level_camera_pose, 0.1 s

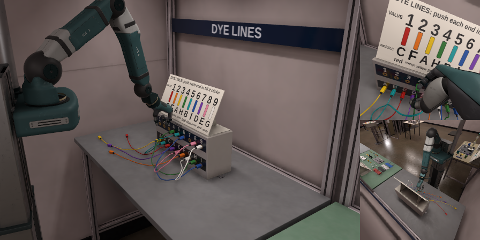R -91 537 1475, -16 94 31, 94 5 35, 16, tips 15 26 124, 15 69 125, 6 44 74. Base. Camera 737, 0 34 94, 100 1 0
R477634619484594531594505535016t500500500i500500500m500500500 B500500500

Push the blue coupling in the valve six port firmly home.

R479632616482587545598514513015
